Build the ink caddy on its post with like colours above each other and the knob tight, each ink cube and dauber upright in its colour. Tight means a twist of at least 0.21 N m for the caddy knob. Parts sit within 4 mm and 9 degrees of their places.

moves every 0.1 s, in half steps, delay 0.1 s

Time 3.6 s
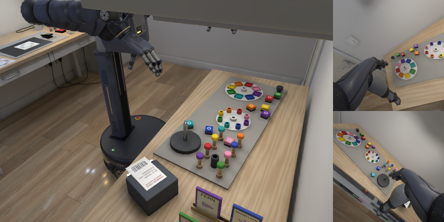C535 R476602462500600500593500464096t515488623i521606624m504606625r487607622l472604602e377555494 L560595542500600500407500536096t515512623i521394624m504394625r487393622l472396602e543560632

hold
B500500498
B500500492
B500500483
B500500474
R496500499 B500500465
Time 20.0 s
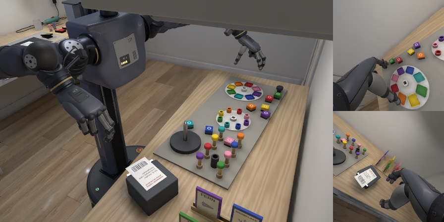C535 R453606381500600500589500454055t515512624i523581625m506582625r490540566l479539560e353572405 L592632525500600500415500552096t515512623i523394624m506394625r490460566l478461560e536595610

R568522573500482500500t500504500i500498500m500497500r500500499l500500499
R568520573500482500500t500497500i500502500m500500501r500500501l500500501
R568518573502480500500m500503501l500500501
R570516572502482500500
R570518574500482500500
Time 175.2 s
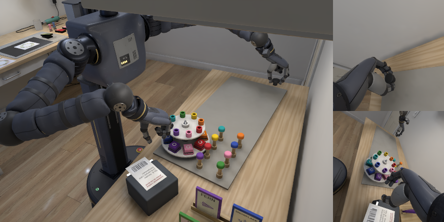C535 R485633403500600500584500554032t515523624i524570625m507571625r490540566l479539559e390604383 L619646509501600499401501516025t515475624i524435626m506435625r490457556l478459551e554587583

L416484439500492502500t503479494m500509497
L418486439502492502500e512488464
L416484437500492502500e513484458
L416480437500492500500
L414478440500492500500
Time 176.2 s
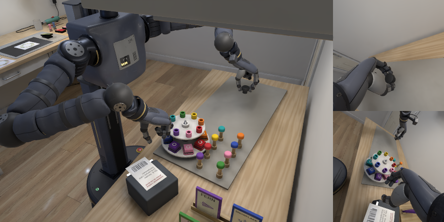C535 R485633403500600500584500554032t515523624i524570625m507571625r490540566l479539559e391605383 L573636477500600499400500501024t515474624i525435626m506435625r490457556l478458551e560581555

L415482433502492500500t502479494
L411482436500492502500e488474402
L412484438500494502500e478446404
L414486438500494500500e465430403
L421492444500494500500e461442410
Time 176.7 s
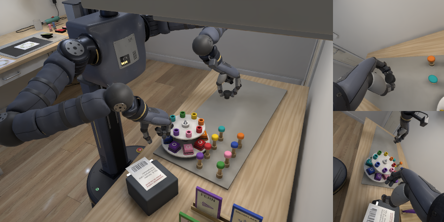C535 R485633402500600500584500554032t515523624i524570625m507571625r490540566l479539559e390604383 L550631460500600500400500494024t515474624i524435626m506435625r490457556l478458551e555571529

L431496450500494500500e460456423
L440498454e460466431
L445498455500496500500t502481495i499512497m499507498e461482437
L445498457498496502500t502479494m499508497e466496442
L444500462498496502500t502485496i499510497m500505498
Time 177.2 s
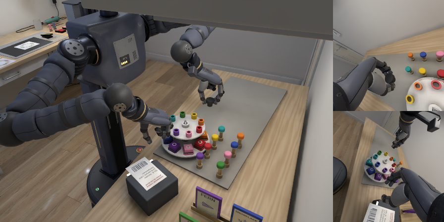C535 R485633402500600500584500554032t515523624i524570625m507571625r490540566l479539559e390605383 L532630447501600500401501490024t515474624i524435626m506435625r490457556l478458551e544564510

L446500461t502484496i498510497m500506498
L446500461500498500500t502485496m500505498
L445502459500496500500e466526448
L446504461e470546449
L455508467500498500500e472540457
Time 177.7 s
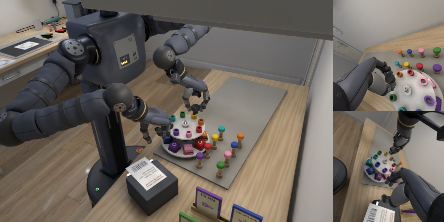C535 R485633402500600500584500554032t515523624i524570625m507571625r490540566l479539559e390605383 L517631436500600500401500487024t515475624i524435626m506435625r490457556l478458551e536570497

L466510475
L478510486498498500500
L491510496
L498508500
hold
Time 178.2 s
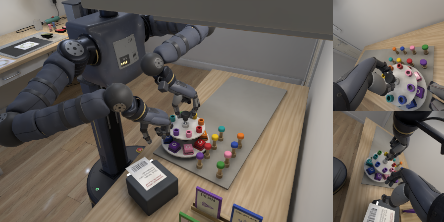C535 R485633402500600500584500554032t515523624i524570625m507571625r490540566l479539559e390605383 L511633431500600500401500485024t515475624i524435626m506435625r490457556l478458551e532573492

hold
hold
L500500502500500498500
hold
hold
L500500500502500498500
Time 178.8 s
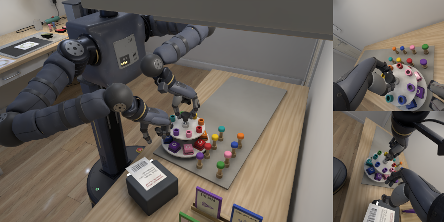C535 R485633402500600500584500554032t515523624i524570625m507571625r490540566l479539559e390605383 L511634432500600499401500485024t515475624i524435626m506435625r490457556l478458551e532573492

L498500500
hold
L498500502
hold
L498502502500500498500
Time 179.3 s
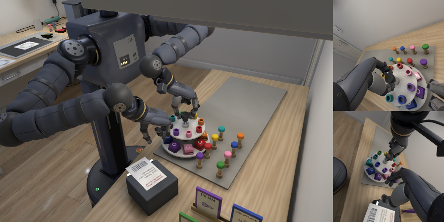C535 R485633402500600500584500554032t515523624i524570625m507571625r490540566l479539559e390605383 L511634432502600500401502485024t515475624i524435626m506435625r490457556l478458551e531573492

L498502500502500498500
L498504500
L500506500
L500506500
L500506500
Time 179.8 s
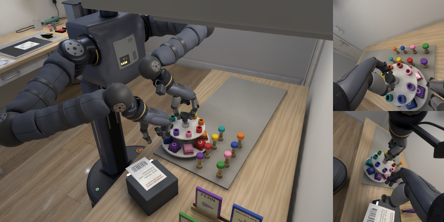C535 R485633402500600500584500554032t515523624i524570625m507571625r490540566l479539559e390605383 L510635432503600501401503485024t515475624i524435626m506435625r490457556l478458551e531574491

L500508500
L500508500t501483496
Lt501482495i498511497m500506498
hold
Lt502484496
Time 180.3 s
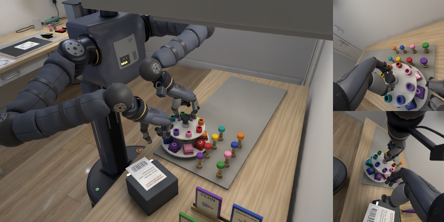C535 R485633402500600500584500554032t515523624i524570625m507571625r490540566l479539559e390605383 L511636432502600501401503485024t515473624i524434626m506434626r490457556l478458551e531575491

hold
Lt502481495i498514496m500509497
Lt503480494
L498500500
hold
L498502500t502483495i497513496m500508497
L498504500t502481495i497514496
Lt502480494i497515495m500509496
L498504500
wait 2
L498504500500504500500
L498504500500508500500
L498504500500514500500e510508506
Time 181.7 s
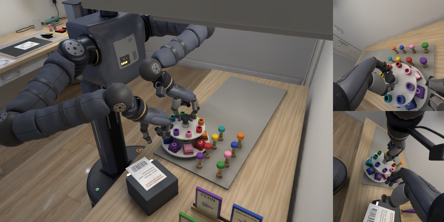C535 R485633403500600500584500554032t515523624i524570625m507571625r490540566l479539559e390605383 L511636432503600500401503488024t515473624i524434626m506434625r490457556l478458551e531575491

L498504500500522500500e514518509
L498504500500530500500e520512516
L498504500500536500500
L498504500500538500500
L498502502500540500500e524506525
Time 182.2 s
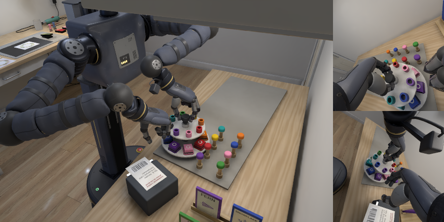C535 R485633403500600500584500554032t515523624i524570625m507571625r490540566l479539559e390604383 L511636432503600499401503515024t515473624i524434626m506435625r490457556l478458551e536576496

L498502502500540500500
L498502502500540500500
L498502502500540500500
L498502500500540500500
L498502500500540500500e523510530
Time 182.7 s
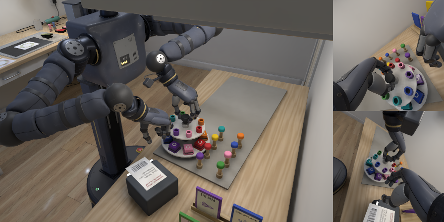C535 R485633402500600500584500554032t515523624i524570625m507571625r490540566l479539559e390604383 L511636432502600498413503548024t515473624i524434626m506434625r490457556l478458551e542576503

L498502500500540500500
L498502500500540500500
L498502502500540500500
L498502502500540500500
L498502502500540500500
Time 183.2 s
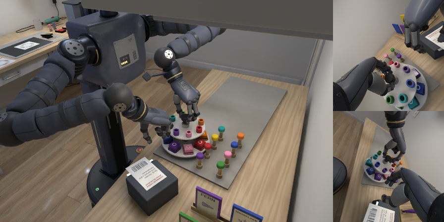C535 R485633402500600500584500554032t515523624i524570625m507571625r490540566l479539559e390604383 L511636432502600498435503576024t515473624i524434626m506434625r490457556l478458551e548578511

L500502502500540500500
L500502502500540500500
L500502502500540500500e515500531
L500502502500538502500e513498530
L500502502500538502500
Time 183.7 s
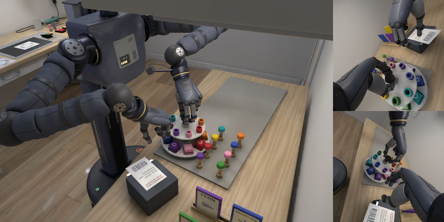C535 R485633402500600500584500554032t515523624i524570625m507571625r490540566l479539559e390604383 L511636432501600498467503594024t515473624i524434626m506434625r490457556l478458551e553578520

L500502502500540500500
L500504502500540500500
L500504502500538500500
L500502502500538500500
L500502502500540500500
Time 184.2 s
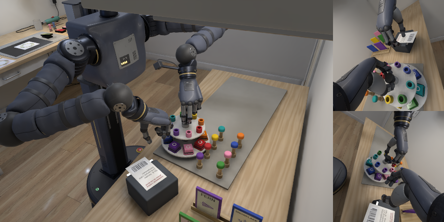C535 R485633402500600500584500554032t515523624i524570625m507571625r490540566l479539559e390605383 L511636432500600497502503600024t515473624i524434626m506434625r490457556l478458551e555579525

L500502502500540502500
L500502502500538502500e504504509
L500502502500538500500
L500502502500540500500
L500502502500540500500
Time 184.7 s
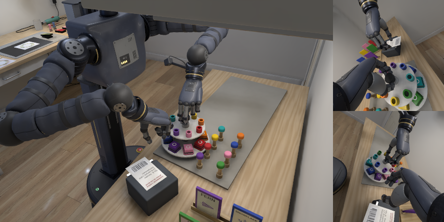C535 R485633402500600500584500554032t515523624i524570625m507571625r490540566l479539559e390604383 L511636432499600497537503593024t515473624i524434626m506434625r490457556l478458551e556582527

L500502502500538500500
L500502502500538500500
L500502502500540500500
L500502502500540500500
L500502502500538500500t503481494m500508497
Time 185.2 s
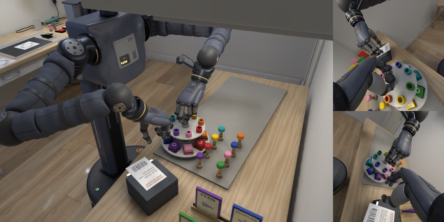C535 R485633402500600500584500554032t515523624i524570625m507571625r490540566l479539559e390604383 L511636432498600497568503574024t515473624i524434626m506435625r490457556l478458551e555589524

L500502502502538500500
L502502502502540500500
L502502500500540500500
L500502500500536500500
L500502502500532500500e488504474
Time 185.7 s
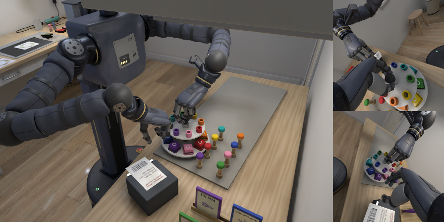C535 R485633402500600500584500554032t515523624i524570625m507571625r490540566l479539559e390604383 L511636431498600498589503546024t515473624i524434626m506435625r490457556l478458551e552593517

L502502502502526500500e489500478
L502502502502518500500e493498485
L502502502500510500500
L503502503500506500500
hold
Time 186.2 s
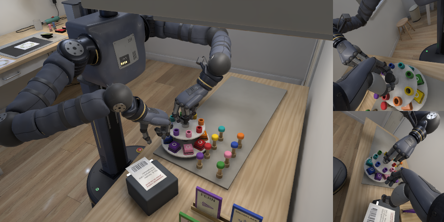C535 R485633402500600500584500554032t515523624i524570625m507571625r490540566l479539559e390604383 L511637431497600499595503532024t515473624i524434626m506435625r490457556l478458551e550593513

hold
Lt502485496i498512496m500506498
Lt501495499i499504499m500502499
Lt500501500i500499500m500499500
Lt500502500i500498500m500498500
Lt500503500i500497500m500497500
Lt500504500i500497500m500496500
Lt500507500i500491499m500492500r500501502l501502502
L500500500i500493499m500492499r500502506l500501503
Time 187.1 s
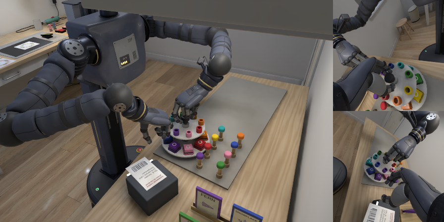C535 R485633402500600500584500554032t515523624i524570625m507571625r490540566l479539559e390604383 L511637432497600499595503531033t515477624i524429626m506429625r490457556l478458551e550594514

Li500496500m500496500r500500505l501502506
Lr500501503l500501505
Li500501500r500500502l500501502
L498496500501500496500r500500502l500500502
L496494501501498494500r500500502
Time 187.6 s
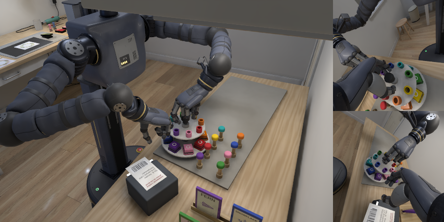C535 R485633402500600500584500554032t515523624i524570625m507571625r490540566l479539559e390604383 L511637432497600499595503532043t515482624i524424626m506424625r490459562l478461557e550593513

L496494501501494496500r500500502
L500498500502486500500r500500502l500500501
L500500500500472500500r500500502
L500500500500458500500r500501501
L500498502500442500500r500501501
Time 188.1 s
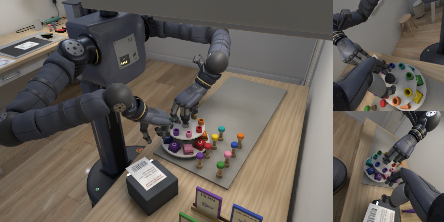C535 R485633402500600500584500554032t515523624i524570625m507571625r490540566l479539559e390604383 L511636432500600500589500546043t515482624i524424625m506424625r490459566l478461559e552591517

L498498502500430500500e518464541
L498500500498424500500e515450540
L500500500498422500500
L498498500500422500500
L498498500500424500500e496462501
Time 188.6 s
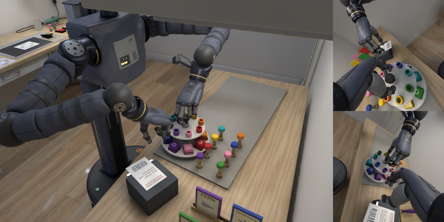C535 R485633402500600500584500554032t515523624i524570625m507571625r490540566l479539559e390605383 L511636432500600500542500591043t515482624i524424625m506424625r490460566l478461559e555579525

L498498498500424500500e493478489
L500500498500420500500e488484476
L502500498500416500500e483484463
L500500498500412500500e476486450
L500500500500410500500e470486439
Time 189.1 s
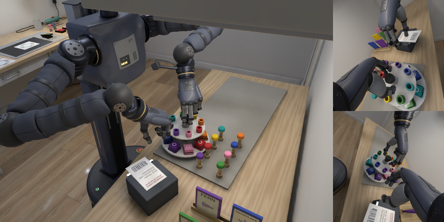C535 R485633402500600500584500554032t515523624i524570625m507571625r490540566l479539559e390605383 L511636432500600500471500596043t515482624i524424625m506424625r490460566l478461559e551574518

L500502500500410500500e462490433
L500500500500412500500
L500500500502412500500
L500500500502412500500
L498502500502416500500e451508437
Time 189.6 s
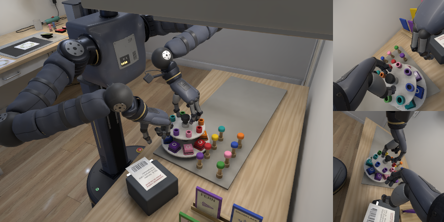C535 R485633402500600500584500554032t515523624i524570625m507571625r490540566l479539559e390605383 L511636431500600499411500545043t515482624i524424625m506424625r490460566l478461559e541574501

L498500500502426500500
L498500500502440500500
L498500502502454500500
L500500502502470500500
L500500500500482500500
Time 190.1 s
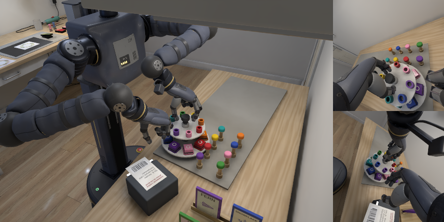C535 R485633402500600500584500554032t515523624i524570625m507571625r490540566l479539559e390605383 L511636432500600500400500490043t515482624i524424625m506424625r490460566l478461559e533577492

L500500500
hold
hold
L500502502t500495500i500505500m500505500
hold
Li500505500m500505500
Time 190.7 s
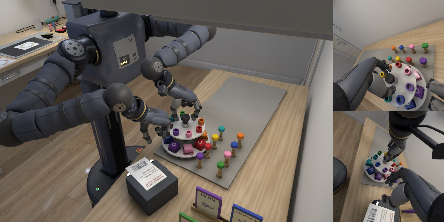C535 R485633402500600500584500554032t515523624i524570625m507571625r490540566l479539559e390605383 L511636432500600500401500485038t515480624i524427625m506426625r490460566l478461559e532578492

L500502500t500497500i500505500m500505500
Lt500497500i500505500m500505500
Lt500497500i500505500m500505500
Lt500497500i500505500m500505500
Lt501500500i500501500m500501500
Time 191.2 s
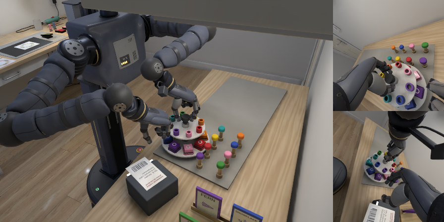C535 R485633402500600500584500554032t515523624i524570625m507571625r490540566l479539559e390605383 L511636432500600500401500485027t515476624i524434626m506434626r490460566l478461559e532578492

L500500500500504500500t501493499i499504499m500503499r500500499
L500500502500510500500t501485497i498507498m500507497r500500497l501500497
L500500502500518500500t501480495i498510497m500509496
L500500502500528500500r500500497
L500500502500538500500t501480494i499512496m500510496r500500497l500500498
L500500500500546500500i499511497r500500497l500500498
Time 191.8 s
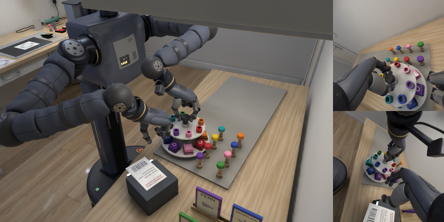C535 R485633402500600500584500554032t515523624i524570625m507571625r490540566l479539559e390605383 L511637432500600500400500502024t516474624i523434625m506435625r490460563l479461556e536576495

L500500500500552500500t500481494r500500497l500499498
L500500502500556500500r500500497l501499498
L500500502500556500500e534506541
L500500502500556500500r500499498l500499498e534514541
L502500502500556500500
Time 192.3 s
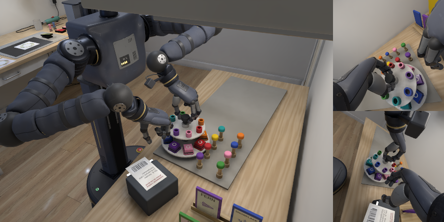C535 R485633402500600500584500554032t515523624i524570625m507571625r490540566l479539559e390605383 L511637432500600500413500549024t516474624i524435625m506435625r491460559l479459553e544577504

L502500500500556500500
L500500500500556500500r499499499l500499499
L500500500500556502500
L500498500500556502500e525502546
L500498502498556500500r500499499e520500543
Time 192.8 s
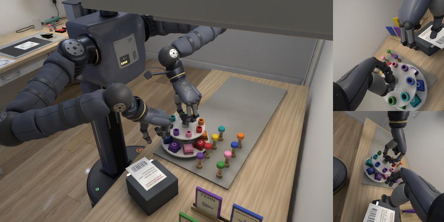C535 R485633402500600500584500554032t515523624i524570625m507571625r490540566l479539559e390604383 L511637431500600500448500586024t516474624i524435625m506435625r490459557l478458551e551578516

L500498502498556500500
L500498502500556500500
L500498502500556502500
L500498502500556502500
L502498502500556500500
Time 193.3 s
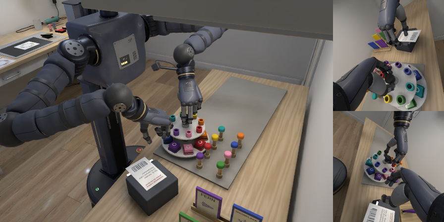C535 R485633402500600500584500554032t515523624i524570625m507571625r490540566l479539559e390605383 L511637432500600500498500600024t516474624i524435625m506435625r490458556l478458551e555580524

L500498502500556500500
L500498502500556502500
L502498502500556502500e502520500
Re500500500 L500498502500558500500
L500498502500558500500
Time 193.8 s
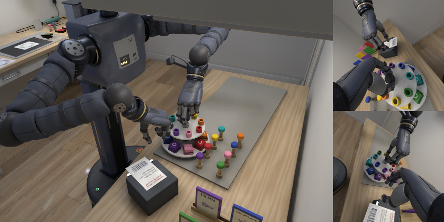C535 R485633402500600500584500554032t515523624i524570625m507571625r490540566l479539559e390604383 L511636432500600500548500588024t516474624i524434626m506435625r490458556l478458551e555585525

L501498504502556502500
L500500502502556500500e489518472
Re500500500 L498500502500554500500
L500500502500550500500
L500500502502542500500
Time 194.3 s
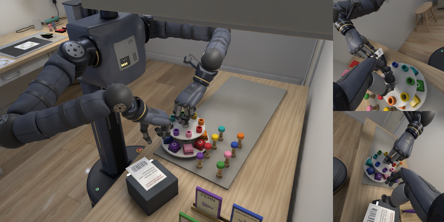C535 R485633402500600500584500554032t515523624i524570625m507571625r490540566l479539559e390605383 L511637432500600499584500554024t515474624i524435626m506434625r490458556l478458551e552591518

L500500502502534500500
L500500502500524500500
L500498502500514500500
hold
hold
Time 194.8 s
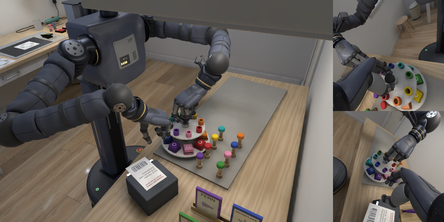C535 R485633402500600500584500554032t515523624i524570625m507571625r490540566l479539559e390605383 L511637432500600500595500532024t515474624i524435626m506434625r490458556l478458551e550593513

Lt500486497i499508498m500508498r500499500
Lt500495499i500503499m500503499
L500498502500502500500t500501500i500499500m500499500r500501500
Lt500502500i500498500m500498500r500501500
Lt500503500i500497500m500497500
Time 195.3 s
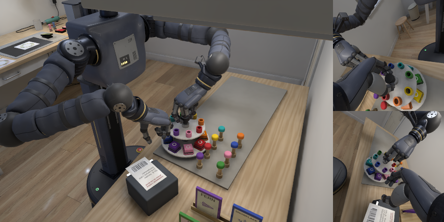C535 R485633402500600500584500554032t515523624i524570625m507571625r490540566l479539559e390605383 L511636432500600500595500532027t515475624i525433626m506433626r490458556l478458551e550593513

Lt500504500i500496500m500496500
Lt500506500i499492500m500493500r500500503l500502502
Lt500504500i499494500r500501504l500501503
Lr500501507l501502505
Ll500501503
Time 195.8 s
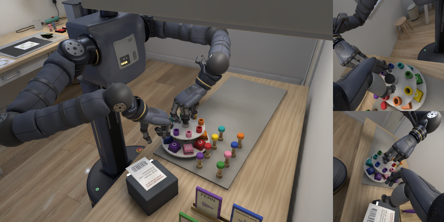C535 R485633402500600500584500554032t515523624i524570625m507571625r490540566l479539559e390605383 L511636432500600500595500532041t515481624i524425626m506425626r490459560l478459553e550593513

Lr500500504
L500502500l500500502
L500502500500498500500r500500502
L500500502500492500500
L500500502500484500500l500500502
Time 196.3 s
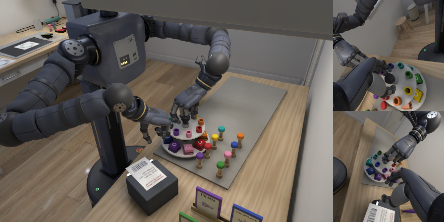C535 R485633402500600500584500554032t515523624i524570625m507571625r490540566l479539559e390605383 L511637432500600500594500533041t515481624i524425626m506425626r490459565l478460557e550593514

L500500500500468500500
L500500500500452500500l500501502
L500498500500434500500
L500498500500420500500e521458545
Re500500500 L498498500500418500500e514444536
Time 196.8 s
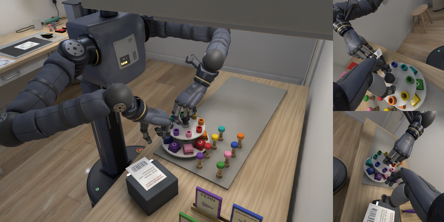C535 R485633402500600500584500554032t515523624i524570625m507571625r490540566l479539559e390604383 L511637432500600501572500569042t515481624i524425626m506425626r490460566l478461560e554588523

L496498501498422500500
L496502501500424500500e503470512
L500500500500422500500e499512496
L500500500500418500500e496526484
L502500500500412500500
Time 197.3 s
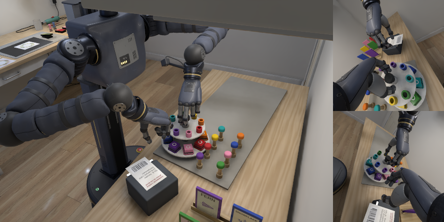C535 R485633402500600500584500554032t515523624i524570625m507571625r490540566l479539559e390605383 L511637432500600500509500600042t515481624i524425626m506425626r490460566l478461560e555584524

L502498498500406500500
L500500498500402500500
L498498498500400498500e460490423
L500500498502400498500e450480417
L500500500502402500500e447484422
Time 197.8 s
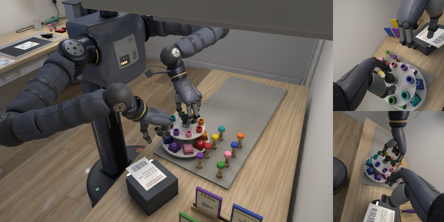C535 R485633402500600500584500554032t515523624i524570625m507571625r490540566l479539559e390605383 L511637432500600499430500571042t515481624i524425626m506425626r490460566l478461560e547582508

L500500502502406500500e447486430
L500500502502412500500e446484436
L500500500504424499500e453492449
L500500502504440499500e465506463
L500500502502460500500e478510476
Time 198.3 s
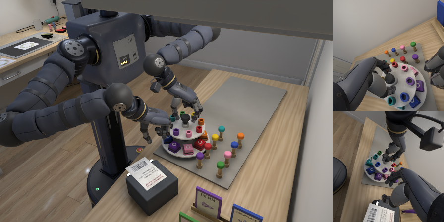C535 R485633402500600500584500554032t515523624i524570625m507571625r490540566l479539559e391605383 L511637432500600500400500501042t515481624i524425626m506425626r490460566l478461560e535580494

L500500500500476500500e487506487
L498502500500488500500
hold
L500498500
hold
